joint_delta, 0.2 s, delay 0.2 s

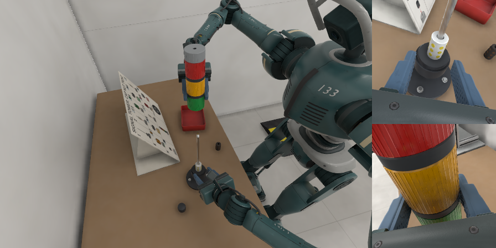R joints 128 62 -126 115 -4 31 -78, 444 -96 356, 21 93 -30, 98 -22 1, 57. L joints 59 50 -82 104 -67 27 -54, 460 42 99, 20 -86 -46, -97 -23 1, 48. Torso joints 393. Base. Camera 571 388 757, -12 -67 -73, -97 23 -5

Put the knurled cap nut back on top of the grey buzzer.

R445405557484524419504492 L624478424462398612652500 B500500500
